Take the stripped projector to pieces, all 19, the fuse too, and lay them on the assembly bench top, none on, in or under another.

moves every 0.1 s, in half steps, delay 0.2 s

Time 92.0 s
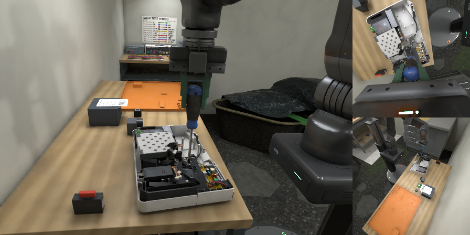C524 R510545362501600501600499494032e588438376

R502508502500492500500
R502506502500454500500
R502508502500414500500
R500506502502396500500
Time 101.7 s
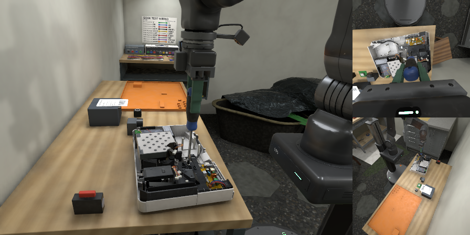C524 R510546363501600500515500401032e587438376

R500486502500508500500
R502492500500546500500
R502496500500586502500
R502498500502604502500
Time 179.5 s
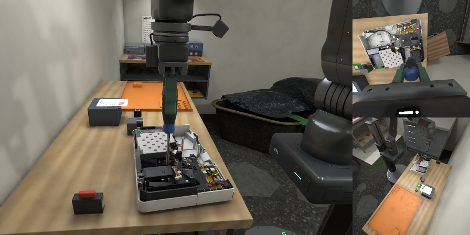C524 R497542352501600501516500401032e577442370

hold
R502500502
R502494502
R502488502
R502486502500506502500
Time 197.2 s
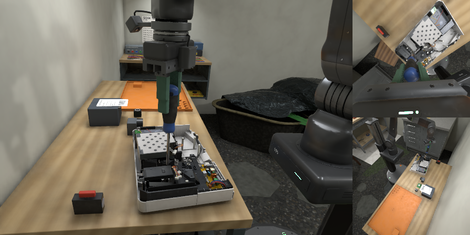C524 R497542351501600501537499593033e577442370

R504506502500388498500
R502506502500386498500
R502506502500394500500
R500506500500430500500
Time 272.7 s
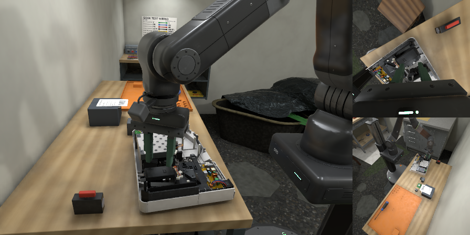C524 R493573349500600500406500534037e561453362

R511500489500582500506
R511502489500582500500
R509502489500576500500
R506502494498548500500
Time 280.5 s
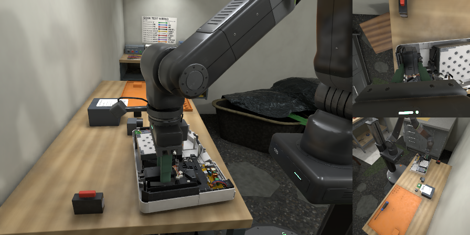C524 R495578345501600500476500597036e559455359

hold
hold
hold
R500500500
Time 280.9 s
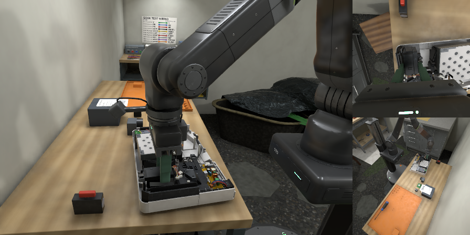C524 R495578344501600500476500597036e559455359

R502502500
hold
hold
hold
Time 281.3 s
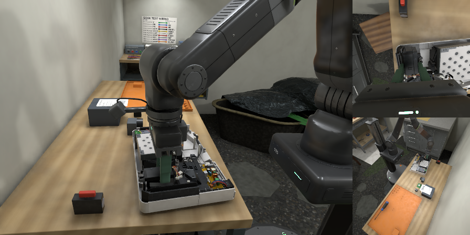C524 R495578344501600500476500597036e559455359

hold
R500498500
R500496500
R500494500
R500492500
R500490500
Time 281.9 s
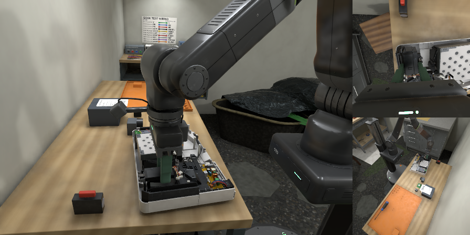C524 R495578345500600500476500597036e559455359

R502492502
R502494502
R502494502
R502494502
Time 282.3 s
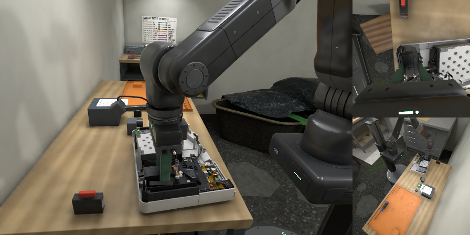C524 R495577344500600500476500597036e560454359

R502494502
hold
hold
hold
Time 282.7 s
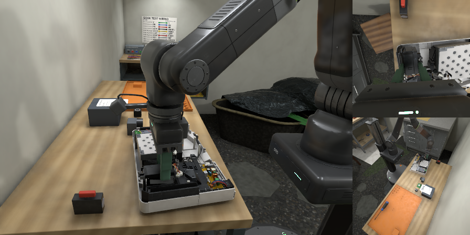C524 R495576345500600500476500597036e560454360

R504498502
R504498504
R504498506
R504498506
R506498504
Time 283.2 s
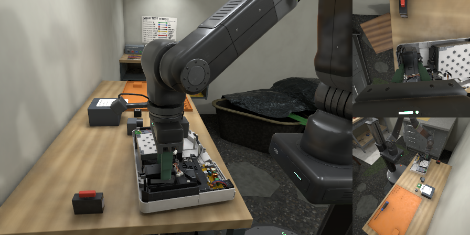C524 R495576345500600500476500597036e561454360

R506498506
hold
hold
hold
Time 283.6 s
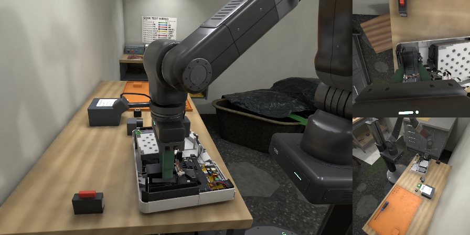C524 R496576345500600500476500597036e561453360

R500498502
R500500500
R500502500
R500502500
R502502502
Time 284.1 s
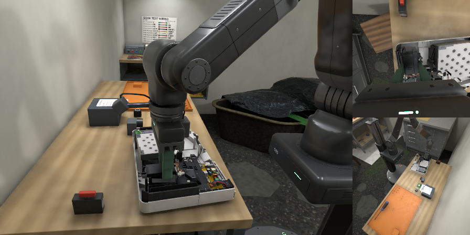C524 R496577345500600500476500597036e561453360

R502502502
R500504502
R500504502
hold
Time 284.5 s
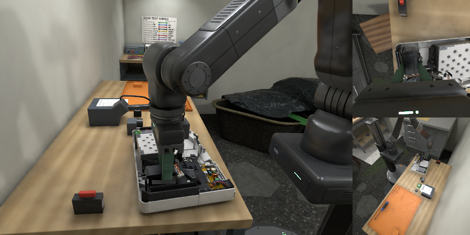C524 R496578345500600500476500597036e560454360

hold
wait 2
R500500500
hold
R502500498
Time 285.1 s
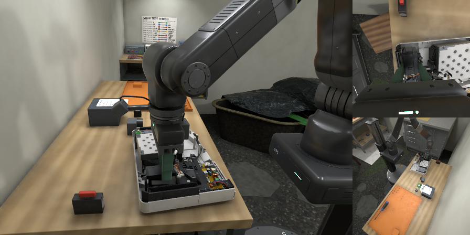C524 R496578345500600500476500597036e560454360

R504498502
R504498504
hold
hold
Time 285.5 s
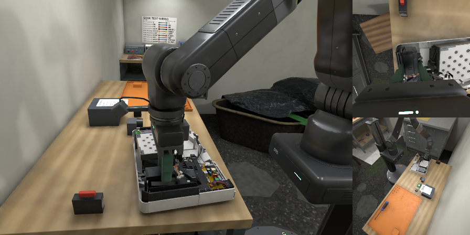C524 R496578345500600500476500597036e560454360

R502500502
R502502500
hold
hold
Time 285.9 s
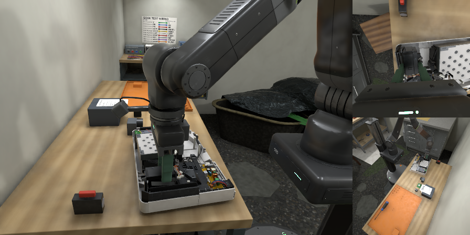C524 R496578345500600500476500597036e560454360

R502500502
R502500502
hold
hold
R502500502500500500524
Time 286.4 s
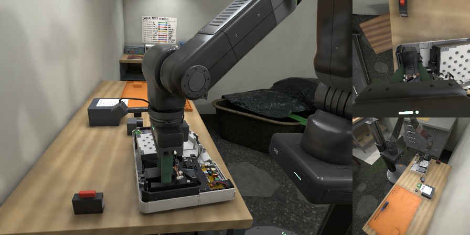C524 R496579345500600500476500597036e560454359

hold
hold
hold
hold
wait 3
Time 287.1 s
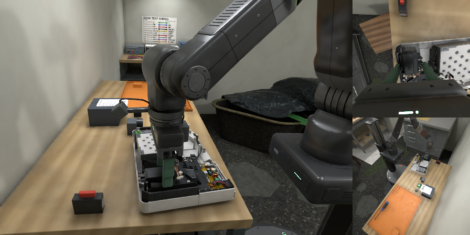C524 R496579345500600500476500597060e560454359

R502488500
R502478500
R502474500
R500474502500496502491
R505480508504472506500
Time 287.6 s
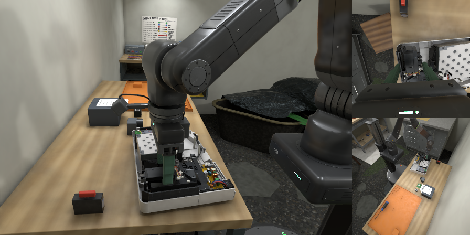C524 R496577345500600500476500597060e561453360

R509486513509446511483
R511490517509434513500
R510494519509432515491
R507496517509432515500
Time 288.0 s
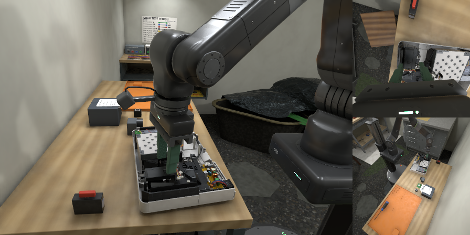C524 R497572346494600503451494587043e565451361

R507498513509432513492
R507502513509434513500
R509506515509434515491
R509506517509432515500
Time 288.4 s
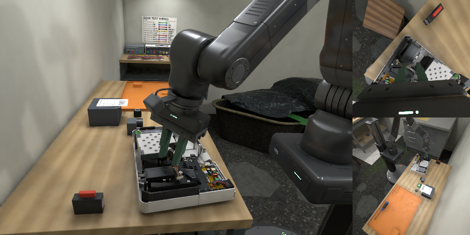C524 R498572349483598504419484556026e570447363

R509506515509432513500
R509508513509432513500
R509508511507438513500
R507504508505462510500
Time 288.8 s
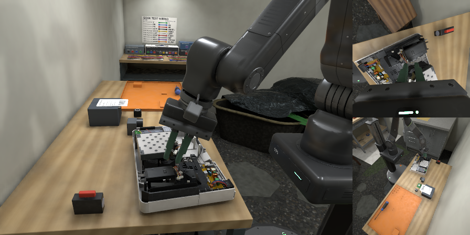C524 R500574353470595497404470501017e573445365

R504502504
hold
hold
R500502500500500500500
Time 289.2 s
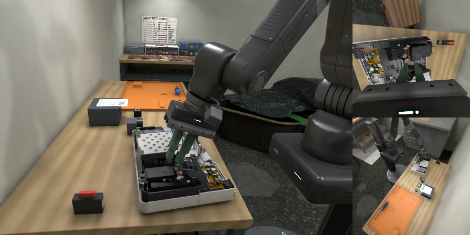C524 R501575354466594493409466478017e573445367

R498508500
R496510500
R496510500
R498510500
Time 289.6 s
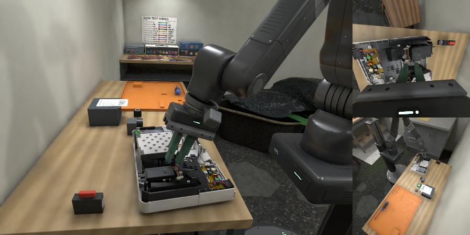C524 R500576354466594493409466478017e572445366

R498510500
R498510498
R498506496
hold
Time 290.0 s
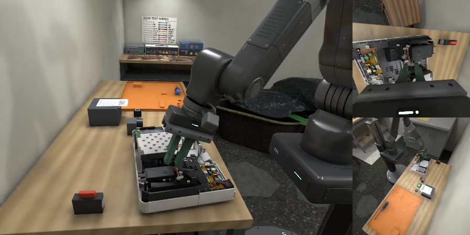C524 R499578354466594493409466478017e570446366

hold
R502504496
R500508496
R500510494
R500512494
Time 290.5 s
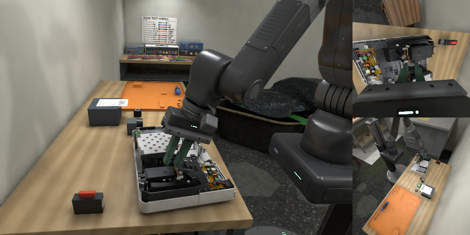C524 R499578354466594493409466478017e569447365

R500512494
R500512494
R502510494
hold
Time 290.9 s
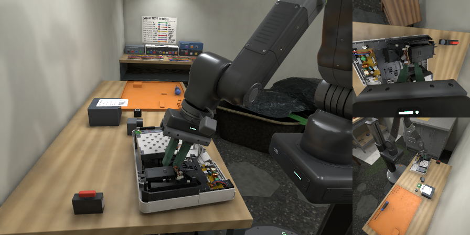C524 R499580354466594493409466478017e568448365

hold
hold
R502500500
R502494506
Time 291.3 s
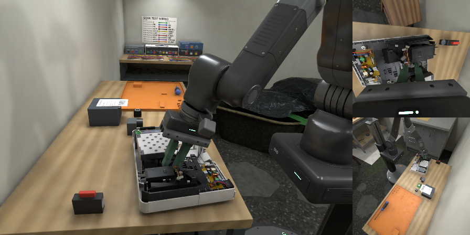C524 R498581354466594493409466478017e567448364

R508484505
R512474505
R514468503
R512468503498504498506
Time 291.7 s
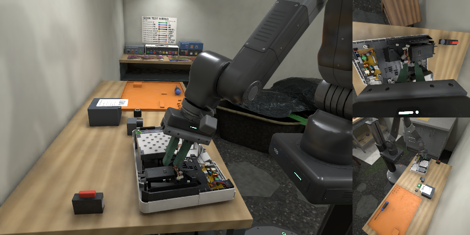C524 R499578354466594493409466478017e569447365

R504478498496528494500
R493488492493554488511
R491492487491566487500
R493494487491568487517
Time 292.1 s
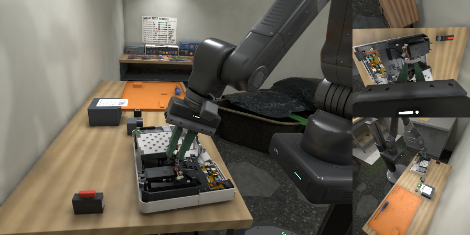C524 R501573355467594494407467487017e574444367

R493496488491568485500
R493498487491568485505
R495500484491568487500
R495500484491568487506
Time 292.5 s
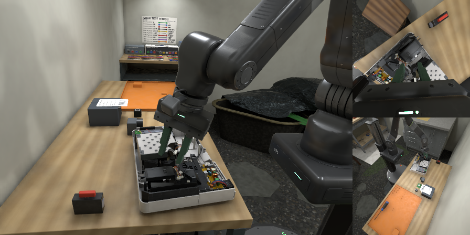C524 R498572351479598503412480543039e572446364

R495502484491568485500
R493506485491566487505
R495508484491566487500
R497508484491562487500
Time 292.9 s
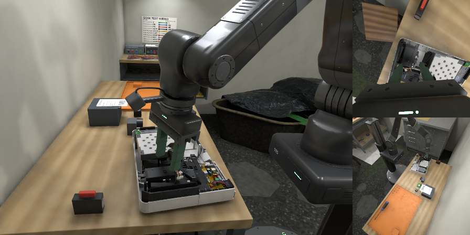C524 R497573347492600504444492582050e567449362

R499506492493540492500
hold
hold
R502498500
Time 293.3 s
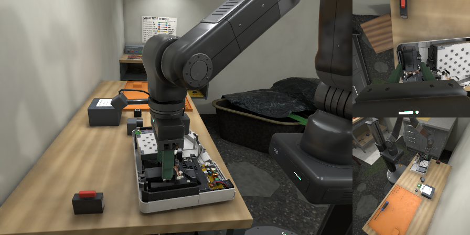C524 R496574345500600501476499597050e562453360

hold
R502504500
R502510500
R500514500
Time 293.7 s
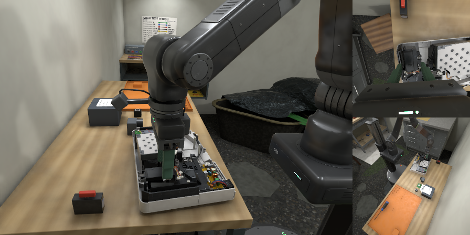C524 R496574345500600500477500597050e562452360

R500516500
R502514500
R502510500
R502504502
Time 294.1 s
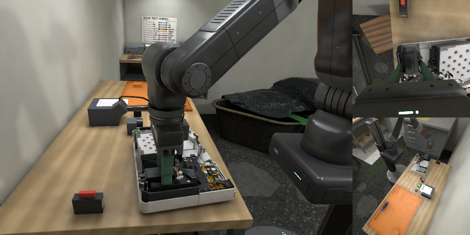C524 R495578344500600500477499597050e560454359

hold
R502500502
hold
R502498502500498498500
R502498502
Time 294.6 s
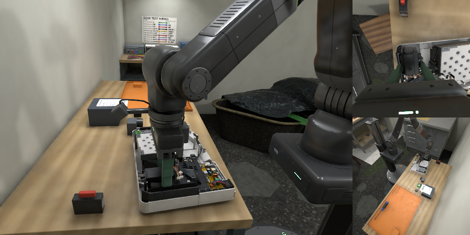C524 R496579344500600500477500597050e560455359

R502498502500500500460
R502498500498500500460
R502498500498500500460
hold
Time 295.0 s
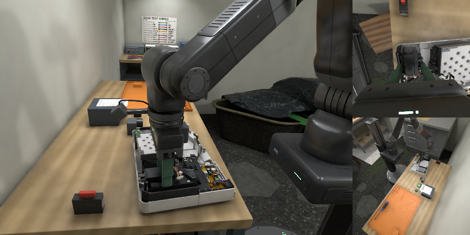C524 R496579344500600500476500597050e559455359

R500500504502500502460
R502502500502500500490
R502502500500500500490
R502502502500500500490
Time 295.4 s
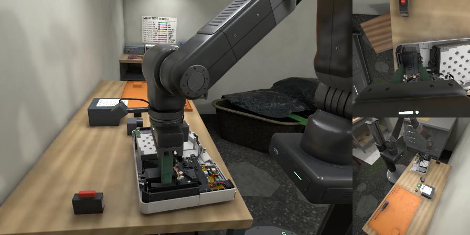C524 R496579344500600500476500597036e559454359

hold
hold
hold
hold
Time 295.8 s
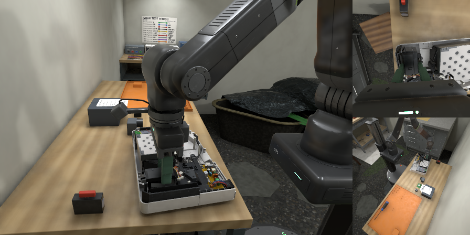C524 R496579344500600500476500597036e560455359

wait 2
R502500502
R502496502
R502494502
R502490502
R502486502
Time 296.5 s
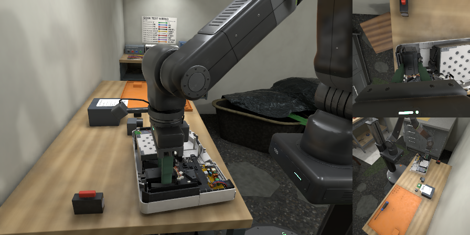C524 R496579344500600500476500597036e560454359

R500484502
R500478502
R500474502
R502474500
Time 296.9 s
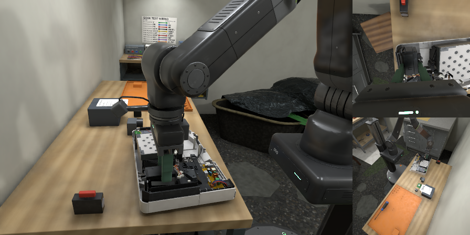C524 R496577345501600500476501597036e560454360

R502476498
R502474498
hold
hold
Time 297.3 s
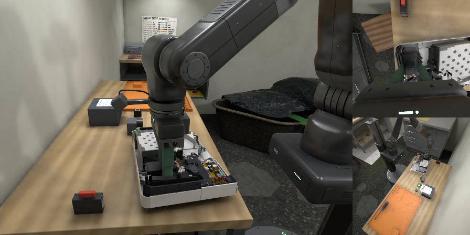C524 R496574345501600499476501597036e562453361

R500504502
hold
R502490502
R502478500
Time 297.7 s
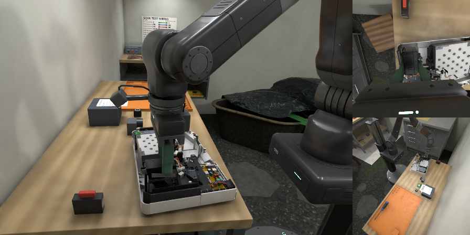C524 R496572344500600500476500597036e563452361

R502474500
R502478502
R502478502
R500476502
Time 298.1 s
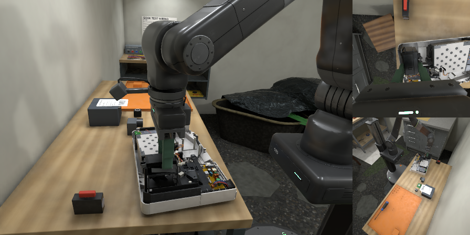C524 R496568344500600500476500597036e565451362

R500472500
R500468502
R502466502
R502470502
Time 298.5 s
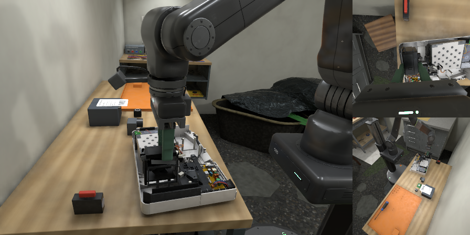C524 R496563344500600500476500597036e567449363

R502482502
hold
hold
R504498520
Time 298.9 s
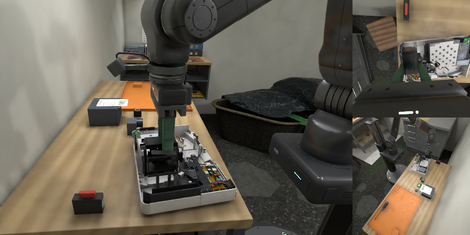C524 R496558344500600500476500597036e569447364

R507498542
R511498559
R513496569
R514496579500498500500
R513494587500494502500
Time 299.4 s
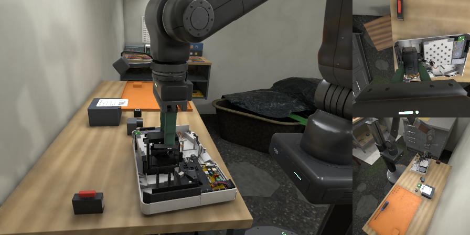C524 R496559350500600500476500597036e570446368

R513494589500494502500
R513496587502492500500
R511496585502492500500
R513496585500492500500
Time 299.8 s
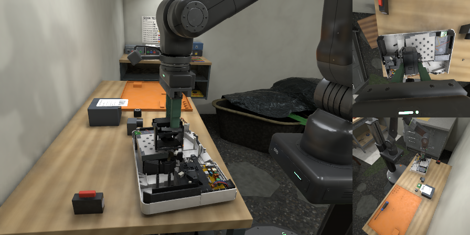C524 R499558370500600499473501596036e573443376

R515496585500492500500
R513498585502494500500
R513500587502494500500
R515500589500492500500
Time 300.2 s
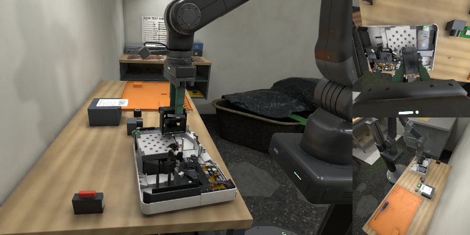C524 R501557389500600499467501594036e574442383

R519500589500492500500
R521500587502492500500
R523498585502492500500
R523498586502494500500
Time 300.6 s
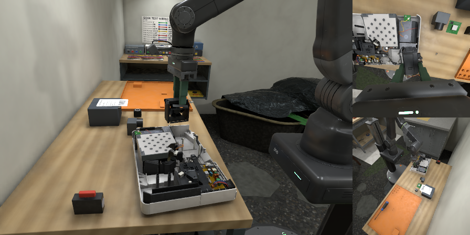C524 R504558409500600499462501592036e574442390

R521500587500494502500
R517502587500492502500
R515502585502492500500
R512502583502492500500
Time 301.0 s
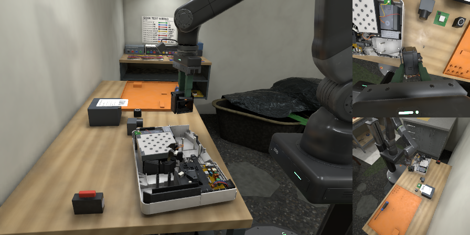C524 R508558428500600499457501590036e575442398

R516502583500494500500
R521504585500494500500
R518520579
R515540565
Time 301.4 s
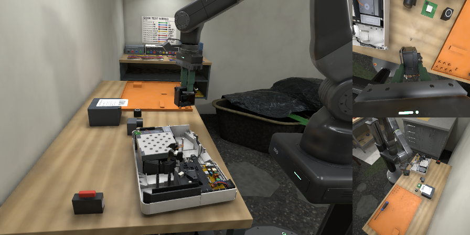C524 R511559447500600499451501587036e573444406

R509556541
R508564521
R504558506
R504548500
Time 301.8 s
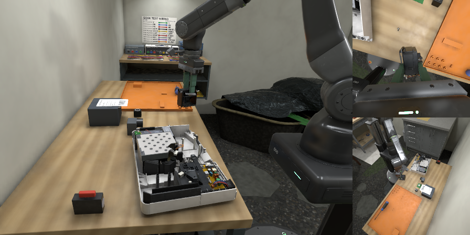C524 R514567461500600499450501587036e567449415

R502536496
R502526498
R502512498
R502502498
